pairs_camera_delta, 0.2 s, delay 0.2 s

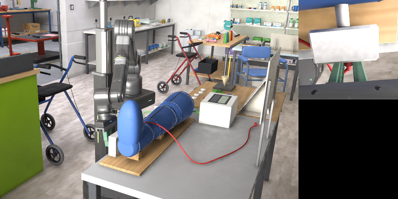R -188 201 1543, 9 96 25, -44 27 -86, 15. Base. Camera 737, 3 -95 -31

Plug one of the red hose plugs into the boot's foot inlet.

position x=+0 y=-1 z=+0 rotation rx=-0.3 ry=+0.1 rz=-0.5 grip=+11 | base forward=+0 left=+0 turn_left=+0.0
